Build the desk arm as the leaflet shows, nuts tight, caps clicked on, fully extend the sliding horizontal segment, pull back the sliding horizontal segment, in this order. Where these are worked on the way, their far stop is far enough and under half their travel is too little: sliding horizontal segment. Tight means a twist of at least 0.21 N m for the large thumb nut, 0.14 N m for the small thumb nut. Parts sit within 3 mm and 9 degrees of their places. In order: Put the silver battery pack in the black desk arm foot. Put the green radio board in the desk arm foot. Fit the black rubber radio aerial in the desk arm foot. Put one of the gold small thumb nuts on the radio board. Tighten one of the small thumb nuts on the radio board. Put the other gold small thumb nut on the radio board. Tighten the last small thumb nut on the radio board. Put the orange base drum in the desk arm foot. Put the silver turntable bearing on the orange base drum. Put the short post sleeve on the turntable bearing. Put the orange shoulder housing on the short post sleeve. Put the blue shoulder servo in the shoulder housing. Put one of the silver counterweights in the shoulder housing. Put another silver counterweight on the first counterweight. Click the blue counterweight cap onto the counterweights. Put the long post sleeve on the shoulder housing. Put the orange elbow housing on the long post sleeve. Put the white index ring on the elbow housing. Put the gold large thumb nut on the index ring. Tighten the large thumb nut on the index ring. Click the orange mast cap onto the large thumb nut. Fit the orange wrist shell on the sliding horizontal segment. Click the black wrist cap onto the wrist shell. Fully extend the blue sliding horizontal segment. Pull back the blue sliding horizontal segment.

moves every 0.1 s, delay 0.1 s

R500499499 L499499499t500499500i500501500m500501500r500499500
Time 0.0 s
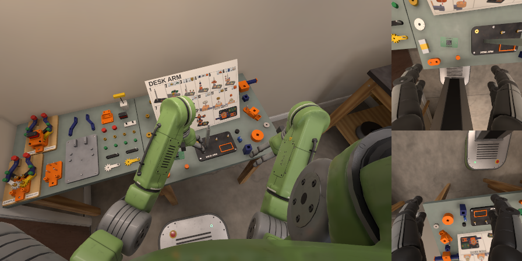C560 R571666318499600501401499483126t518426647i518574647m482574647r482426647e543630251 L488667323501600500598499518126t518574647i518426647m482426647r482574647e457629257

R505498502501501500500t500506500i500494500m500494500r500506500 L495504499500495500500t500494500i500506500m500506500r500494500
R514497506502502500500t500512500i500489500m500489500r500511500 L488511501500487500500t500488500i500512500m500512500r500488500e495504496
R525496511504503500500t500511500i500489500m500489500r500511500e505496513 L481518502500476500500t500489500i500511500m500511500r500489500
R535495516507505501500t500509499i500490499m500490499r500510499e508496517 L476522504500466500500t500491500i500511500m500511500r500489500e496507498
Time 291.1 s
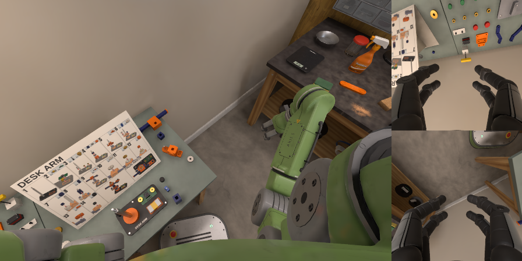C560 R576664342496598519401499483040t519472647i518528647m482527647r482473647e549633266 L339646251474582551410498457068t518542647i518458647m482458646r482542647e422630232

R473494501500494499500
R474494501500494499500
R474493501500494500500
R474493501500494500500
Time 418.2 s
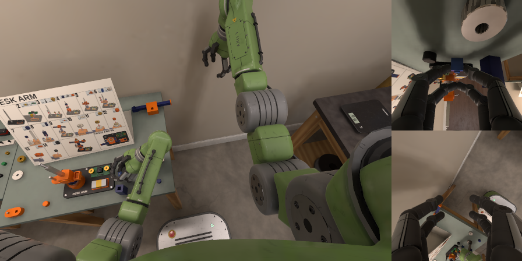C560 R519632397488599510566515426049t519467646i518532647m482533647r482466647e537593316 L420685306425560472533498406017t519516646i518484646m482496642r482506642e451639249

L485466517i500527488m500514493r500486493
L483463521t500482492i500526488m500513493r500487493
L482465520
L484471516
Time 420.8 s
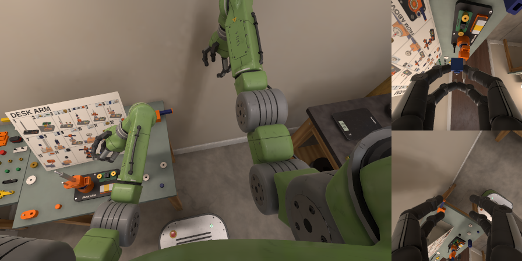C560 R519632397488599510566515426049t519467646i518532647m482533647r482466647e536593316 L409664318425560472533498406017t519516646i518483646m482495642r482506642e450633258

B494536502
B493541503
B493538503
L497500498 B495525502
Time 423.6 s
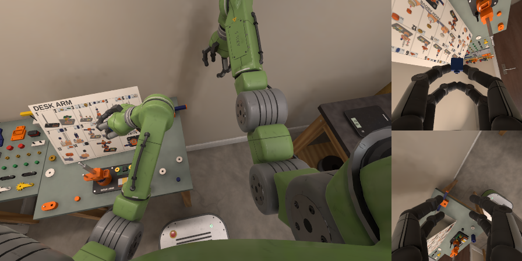C560 R519632397488599510566515426049t519467646i518532647m482533647r482466647e537593316 L429628334424558529457489410017t519516646i518483646m482495642r482506643e454628252

L522462509497518498500i498525489
Re500501501 L521462509497520497500t500483492i498525489e504483508
L519461508496521496500i498525489
L519460507497521496500i498525489
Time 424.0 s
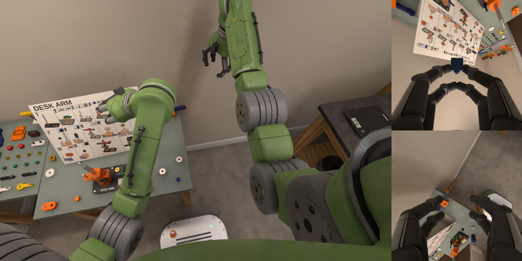C560 R519632397488599510566515426049t519467646i518532647m482533647r482466647e537594316 L438613339436562545434486426017t519516646i518483646m482495642r482506643e456622255

L519461506497520496500t500482492i498525488r500487493
L520461507497519497500i498526488m500513493
L519463508497518497500i498526488
L515473508497523496500i498526488
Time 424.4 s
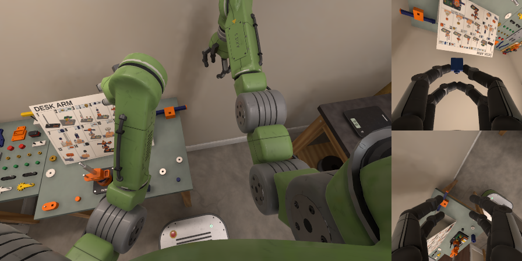C560 R519633397488599510566515426049t519467646i518532647m482533647r482466647e537594316 L447598343454568557416487448017t519516646i518483646m482495642r482506643e458613261

L509484508498528495500i498526488
L500502506499531495500i498526488
L493517505500532495500i498526488
L488527504500533496500i498526488
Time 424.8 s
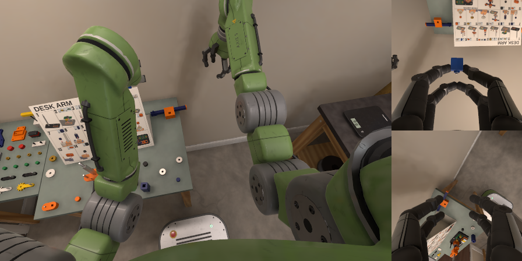C560 R519633397488599510566515426049t519467646i518532647m482533647r482466647e537594316 L450594347483572568402491485017t519516646i518483646m482495642r482506643e452616262

L486530504500532496500i498526488
L486531503500531497500i498526488
L488531503500529497500i498526488
L489531503500528497500i498526488
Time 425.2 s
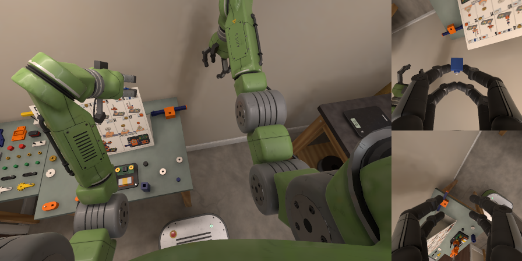C560 R519633397488599510566515426049t519467646i518532647m482533647r482466647e537594316 L447607350517572567404496529017t519516646i518483646m482495642r482506643e443625261

L489531503500527497500i498526488e483510506
L491525502500523498500i498526488
L493519503499519498500i498526488
L494514503499517499500i498526488
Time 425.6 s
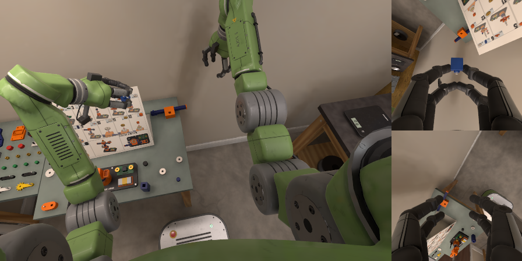C560 R519631397488599510566515426049t519467646i518532647m482533647r482466647e537593316 L443617351542571557420499560017t519516646i518483646m482495642r482506643e437627265

L494516502499516499500i498526488
L494521503499520499500i498526488
L492526504499524499500i498526488
L491524504499522499500i498526488
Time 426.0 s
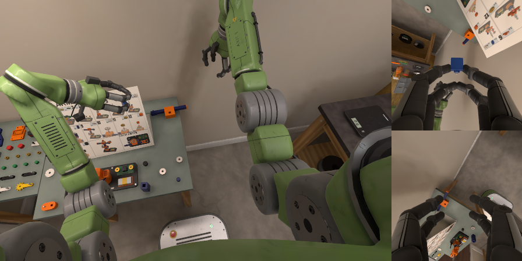C560 R519631397488599510566515426049t519467646i518532647m482533647r482466647e537593316 L441625353557571542439501579017t519516646i518483646m482495642r482506643e431628272

L492520503499517500500i498526488
L494516502500514500500i498526488
L495514502500513500500i498526488
L495514502499514500500i498526488
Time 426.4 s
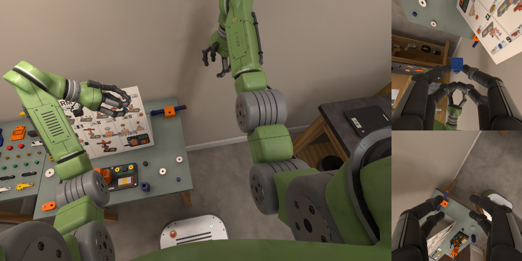C560 R519631396488599510566515426049t519467646i518532647m482533647r482466647e537593316 L439634354566570526461503592017t519516646i518483646m482495642r482506643e428624276

L495514502499515500500i498526488
L495515502499516500500i498526488
L495515502499516500500i498526488
L494515498499513500500i498526488
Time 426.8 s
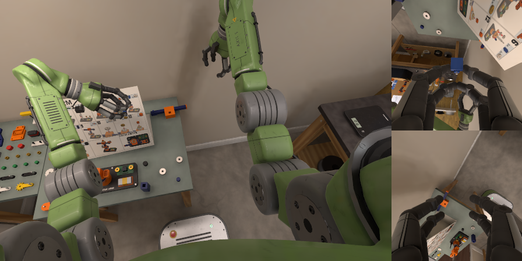C560 R519631396488599510566515426049t519467646i518532647m482533647r482466647e537593316 L437640355571570510482505598017t519516646i518483646m482495642r482506643e426613282

L492516494500511500500i498526488
L490517491500509501500i498526488
L488516490501508501500i498526488
L482517481502501500500i497526488
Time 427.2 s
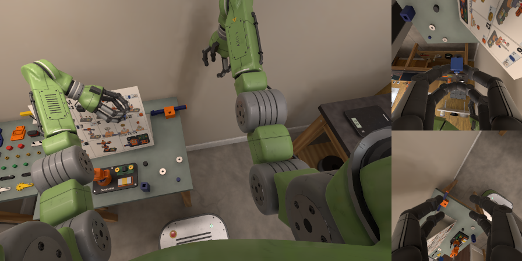C560 R519631396488599510566515426049t519467646i518532647m482533647r482466647e537593315 L433647352571570498497505600017t519516646i518483646m482495642r482506643e423607285

L475517471504492500500i497526488
L472515463505485500500i497526488
L473511460505483500500i497526488
L474509460504482499500i497526488
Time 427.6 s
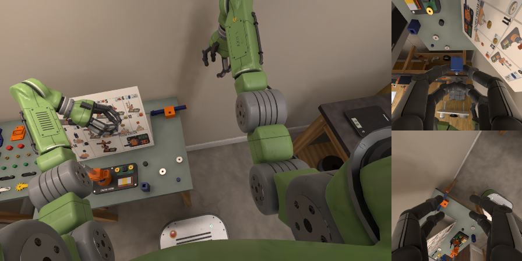C560 R519631396488599510566515426049t519467646i518532647m482533647r482466647e537593315 L423654341571570511485500599017t519516646i518483646m482495642r482506643e424617269

L475510462504483499500i497526488
L477514463504484498500i497526488
L478519464503487497500i497526488
L483528466501495496500i497526488
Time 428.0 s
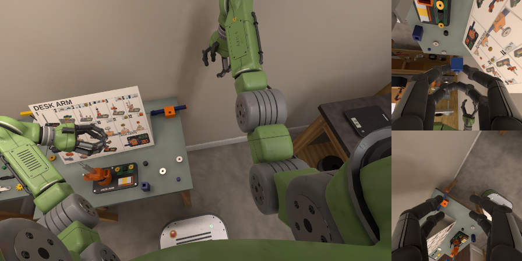C560 R519631397488599510566515426049t519467646i518532647m482533647r482466647e537593316 L412658327567567532462494592017t519516646i518483646m482495642r482506643e428626255

L489536469500504496500i497526488
L496540476499512495500i497526488
L501540482498516495500i497526488
L504534486498515496500i497526488
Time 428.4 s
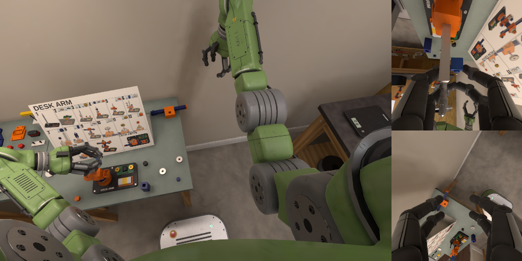C560 R519631397488599510566515426049t519467646i518532647m482533647r482466647e537593316 L408673316574562527468496595017t519516646i518483646m482495642r482506643e423625255

L504527488499511498500i497526488
L503515492500506499500i497526488
L502505496500503500500i497526488
Li497526488
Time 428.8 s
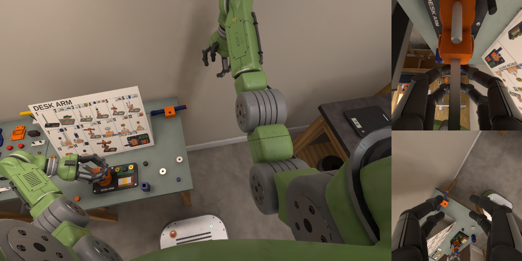C560 R519631396488599510566515426049t519467646i518532647m482533647r482466647e537593316 L410683311579559516481498598017t519516646i518483646m482495642r482506643e420624257

Li497526488
Li497526488
L501499499i497526488
Li497526488
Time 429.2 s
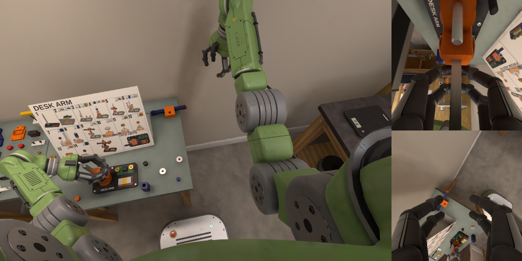C560 R519631397488599510566515426049t519467646i518532647m482533647r482466647e537593316 L410683311579559516482499598017t519516646i518483646m482495642r482506643e420624258

Li497526488
Li497526488
Li497526488
Li497526488
Li497526488
L501500499499500502500i497526488
L502500500496500505500i497526488
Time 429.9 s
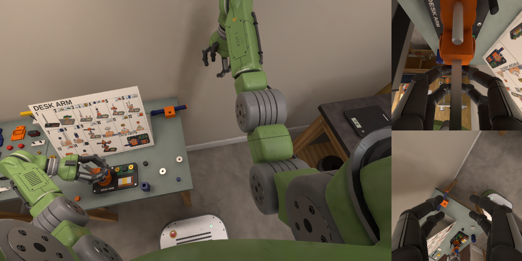C560 R519631397488599510566515426049t519467646i518532647m482533647r482466647e537593316 L410683311578560515482499598017t519516646i518483646m482495642r482506643e421624258

L502500500493499507500i497526488
L502499500492499508500i497526488
L503500500492499509500i497526488
L502500500492500509500i497526488
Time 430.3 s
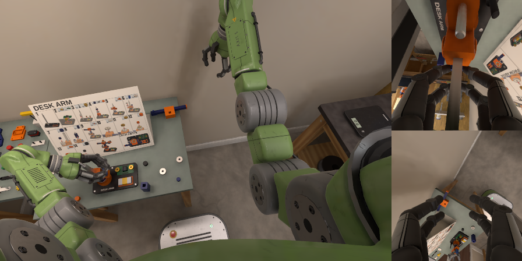C560 R519631397488599510566515426049t519467646i518532647m482533647r482466647e537593316 L410683312571570509480507598017t519516646i518483646m482495642r482506643e424625257

L502501499493500507500i497525488
L503503499i497525488
L503504499i497526488
L503503499i497526488
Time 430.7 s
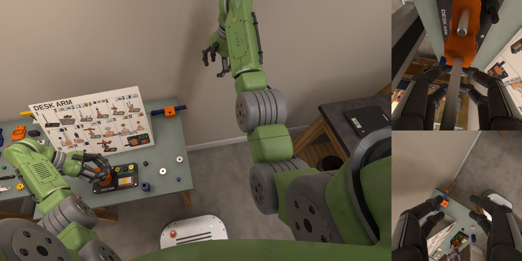C560 R519631397488599510566515426049t519467646i518532647m482533647r482466647e538593316 L411685311567574505480512597017t519516646i518483646m482495642r482506643e425625258

L503501500i497526488
L504501501502500499500i497526488
L504501501503500498500i497526488
L502500500505500496500i497525488
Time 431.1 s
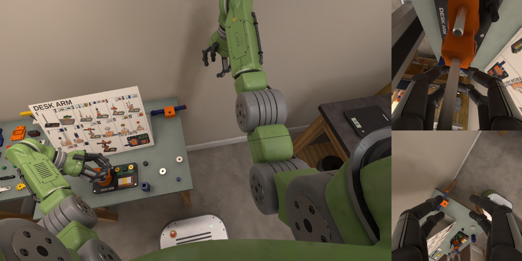C560 R519631397488599510566515426049t519467646i518532647m482533647r482466647e537593316 L411685312568573506480511597017t519516646i518483646m482495642r482506643e425626258

L501500498507501494500i497525488
L500501497509501492500i496526488
L498502495509500491500i496526488
L498503495508500491500i497526489
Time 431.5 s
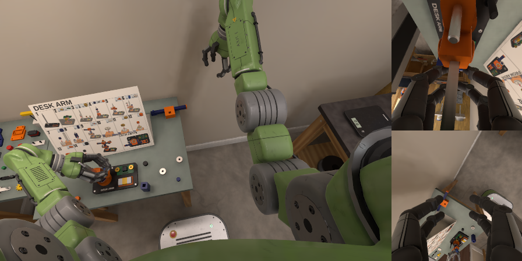C560 R519631397488599510566515426049t519467646i518532647m482533647r482466647e537593316 L410685312575565512482503598017t519516646i518483646m482495642r482506643e422625258

L499504495507500493500i497526489
L500505496i497526489
L501506496i497526489
L502507496i497526489r500486493
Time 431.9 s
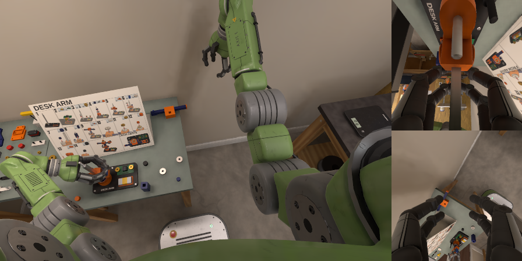C560 R519631397488599510566515426049t519467646i518532647m482533647r482466647e537593316 L409685311579560516482498598017t519517646i518484646m482495642r482506643e419625258

Li497525489
L502506496t500480491i496526489m500514492r500485492
Lt500479490i496526488m500515491
Li496526488m500516491r500484491
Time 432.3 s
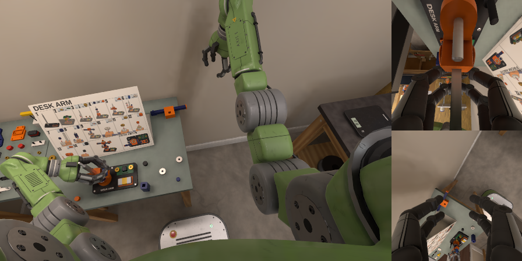C560 R519631397488599510566515426049t519467646i518532647m482533647r482466647e537593316 L409686311579560516482498598017t519517646i518484646m482496642r482506643e419626258

Lt500478490i496527488
Lt500477489i496527487m500517490r500483490
Li496528487r500482490
Li496528487
L501506497i496528487m500518490
L501507497i496528487
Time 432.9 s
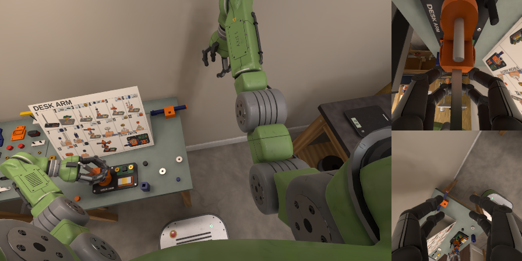C560 R519631397488599510566515426049t519467646i518532647m482533647r482466647e537593316 L409686311579560516481498598017t518517646i518485645m482496642r482506642e419626258

L501507498i496528487
L500501500501500500500i496529486
L501501499502500500500i496531485
L501501498503500500500t501478490i496531485
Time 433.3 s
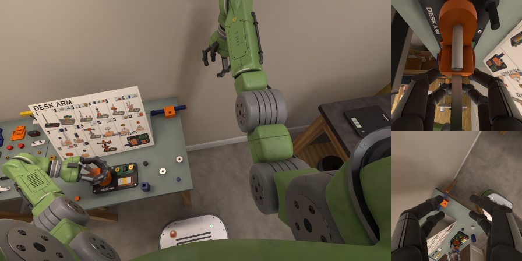C560 R519631397488599510566515426049t519467646i518532647m482533647r482466647e537593316 L409687311579560516482497598017t518516646i518483646m482496642r482506642e419626258

L501502498504500501500i496531485
L501503498504500501500i496531485
L501504497i496531485
L501505497i496531485
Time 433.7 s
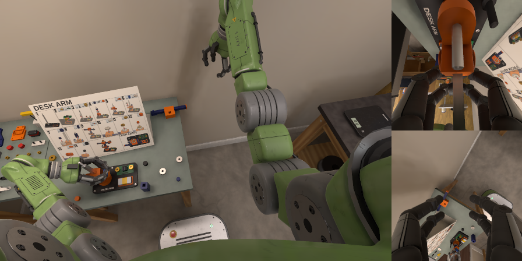C560 R519631397488599510566515426049t519467646i518532647m482533647r482466647e537593317 L409687311578560519482493598017t519516646i518484646m482496642r482506642e420627257

L501506498499500499500i496530485
L500507498498500499500i496530486m500517490
L501507498498500500500t500479490i500531484
L501507498498500500500
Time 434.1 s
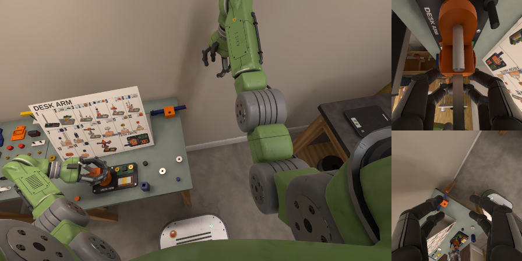C560 R519631397488599510566515426049t519467646i518532647m482533647r482466647e536593317 L409687311578559517482496598017t519516646i518484646m482496642r482506642e419627258

hold
hold
Lt500478490i500532484m500518490
L501507497
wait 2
L501501497t500487495i500519493m500511495r500489495
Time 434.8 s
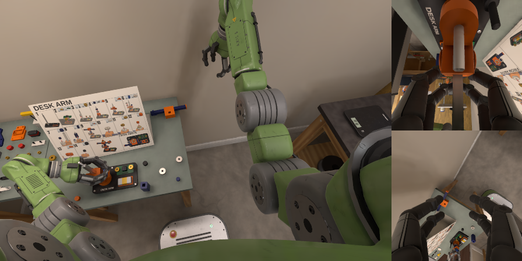C560 R519631397488599510566515426049t519467646i518532647m482533647r482466647e536593317 L409687311579560517481497598016t518516646i518484646m482496642r482506642e418627258

L502495497t500499500i500502500m500501500r500499500
L501494497t500501500i500499500m500499500r500501500
L501495498i500499500m500499500r500501500
L501496498t500501499i500499499m500499499r500501499
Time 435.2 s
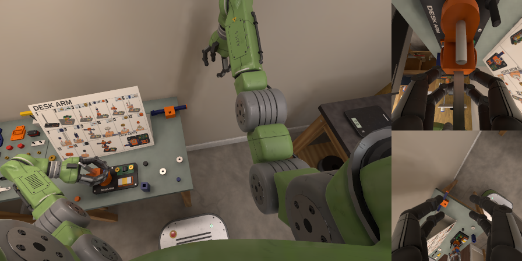C560 R519631396488599510566515426049t519467646i518532647m482533647r482466647e538593316 L410686310579560517482497598021t518519646i518482647m482494643r482508643e421626257

L502496498t500502499i500498499m500498499r500502499
L499488499497500499500t500508500i500492500m500487502r500512502
L497480501494500498500t500514500i500487500m500479503r500520503
L497476503492499499500t501513501i500487501m500478504r500521504
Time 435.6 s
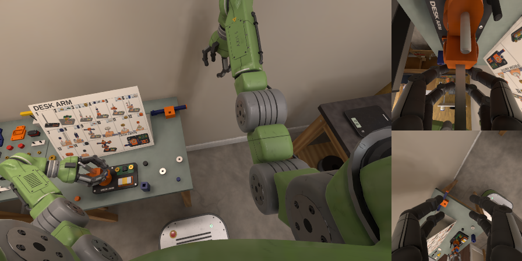C560 R519631397488599510566515426049t519467646i518532647m482533647r482466647e537593316 L409681310579559515481501598037t518527646i518475646m482483644r482518644e419623258

R500500499 L499477503492499500500t501507500m500484502r500515502
L501477502492499500500i500496500
L504477501491498501500
L512476503488496505500r500502500
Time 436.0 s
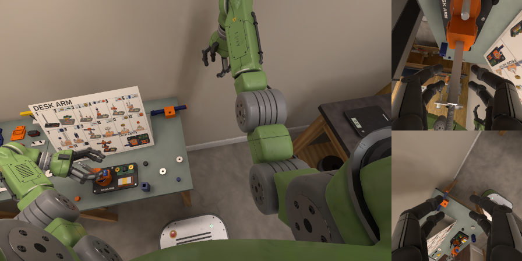C560 R519631396488599510566515426049t519467646i518532647m482533647r482466647e537593316 L409672311579561509479512597052t519534646i518466647m482467646r482533646e418613260

L520475506486494509500m500499500
L526478508485492514500e529494492
L529483507486491516500e531499489
L525488505490492514500e525503490
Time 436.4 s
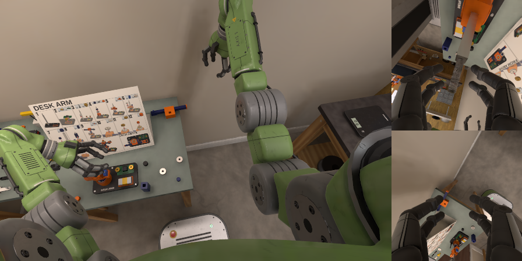C560 R519632397488599510566515426049t519467646i518532647m482533647r482466647e537593316 L418665314565576503465526590052t519534646i518466646m482467646r482534646e430610257

L519491504493493511500
L516492504494494509500
L515493505494495509500
L516495505494495510500
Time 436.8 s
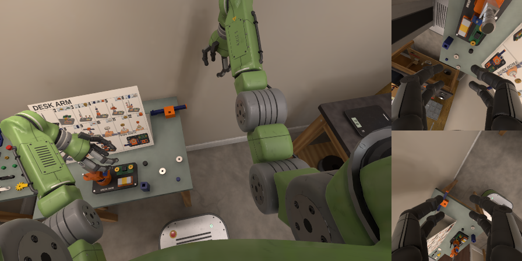C560 R519631397488599510566515426049t519467646i518532647m482533647r482466647e537593316 L424661317552585501453528583052t519534646i518466646m482467646r482534646e437611253

L517495505495494511500
L518496505495494512500
L519498507495494514500
L525501511493493520500
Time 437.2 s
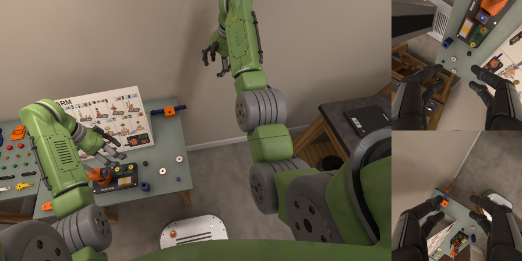C560 R519631397488599510566515426049t519467646i518532647m482533647r482466647e537593316 L431660319536593498441525577052t519534646i518466646m482467646r482534646e441614252

L532506515492492525500
L535516518493492524500
L535526518495493519500
L532535515497494512500
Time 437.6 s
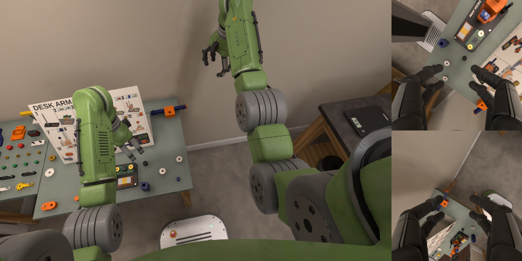C560 R519631397488599510566515426049t519467646i518532647m482533647r482466647e537593316 L443667326505599490427511568052t519534646i518466646m482467646r482534646e447619256

L530540512499495506500
L531541508501496502500e508518506
L533538504502497501500
L536536500504499501500
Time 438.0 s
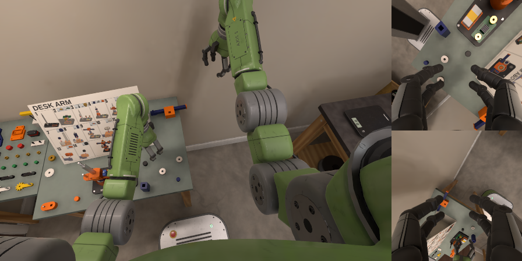C560 R519631396488599510566515426049t519467646i518532647m482533647r482466647e537593316 L456683330499599489423506564052t519534646i518466646m482467646r482534646e450626259

L537534498505500500500
L538531495506502498500
L537528494507503497500
L532524493506503498500
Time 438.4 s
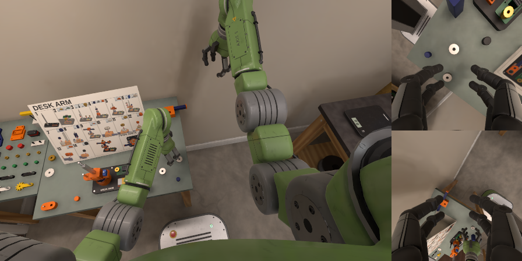C560 R519631397488599510566515426049t519467646i518532647m482533647r482466647e537593316 L471696330498600496424501565052t519534646i518466646m482467646r482534646e453633256

L525519493505502498500
L514511495
hold
L500500499
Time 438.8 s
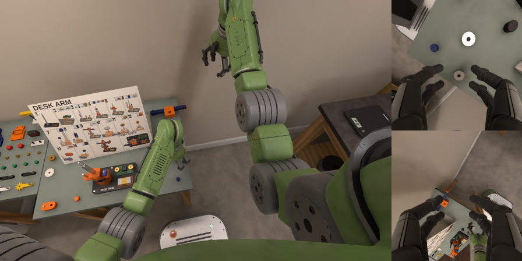C560 R519631397488599510566515426049t519467646i518532647m482533647r482466647e537593316 L478701328499600500426499567052t519534646i518466646m482467646r482534646e454635254

hold
hold
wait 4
L498499499
hold
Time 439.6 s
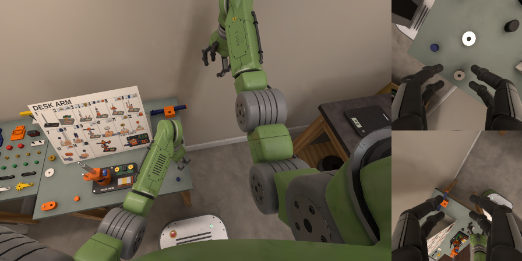C560 R519631397488599510566515426049t519467646i518532647m482533647r482466647e537593316 L478701328500600501426500567052t519534646i518466646m482467646r482534646e454635254

hold
hold
L497510502
L496521505501499501500
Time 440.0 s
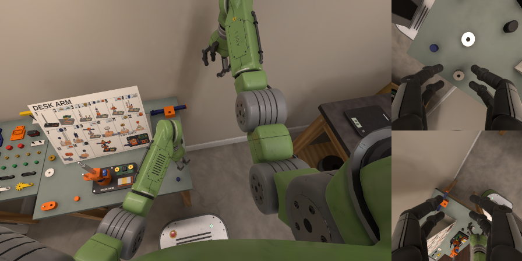C560 R519631397488599510566515426049t519467646i518532647m482533647r482466647e537593316 L478701328500600501426500567052t519534646i518466646m482467646r482534646e454635254

L496526504
L498523502
L499514499
hold
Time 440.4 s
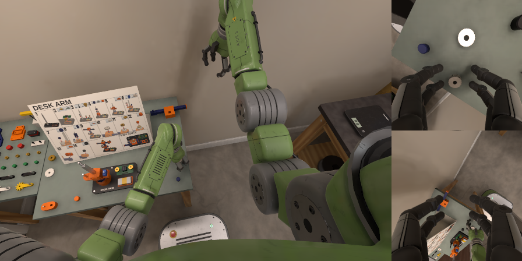C560 R519631397488599510566515426049t519467646i518532647m482533647r482466647e537593316 L476711330499600501425499566052t519534646i518466646m482467646r482534646e454637256

hold
hold
hold
hold
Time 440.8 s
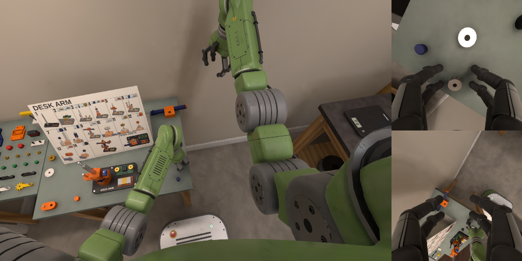C560 R519631397488599510566515426049t519467646i518532647m482533647r482466647e537593316 L476712330499600501425498566052t519534646i518466646m482467646r482534646e454637255

hold
L501500499
L502499498
hold
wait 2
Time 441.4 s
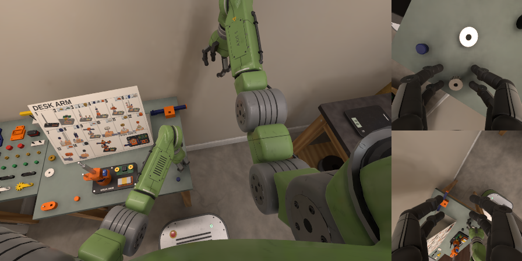C560 R519631397488599510566515426049t519467646i518532647m482533647r482466647e537593316 L477712330499600501425498566052t519534646i518466646m482467646r482534646e454637255

L500500499
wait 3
L500499498t500496500i500505500m500504500r500495500
hold
Lt500496500m500504500r500495500
